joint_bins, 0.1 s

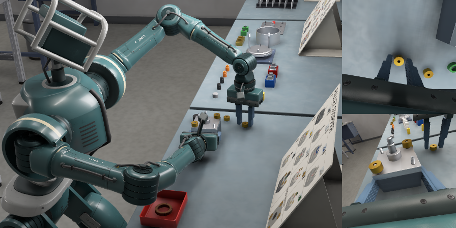R joints 83 11 -102 93 -37 10 -63, 398 218 28, -4 95 -30, 100 5 0, 84. L joints -49 139 30 86 125 -66 99, 509 337 21, 0 0 -100, -98 22 0, 30. Torso joints 281. Base. Camera 798 -1342 943, -28 84 -46, 96 28 -7

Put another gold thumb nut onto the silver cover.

128 128 128 128 128 128 128 171 128 128 128 128 128 129 128 69 128 128 128 128
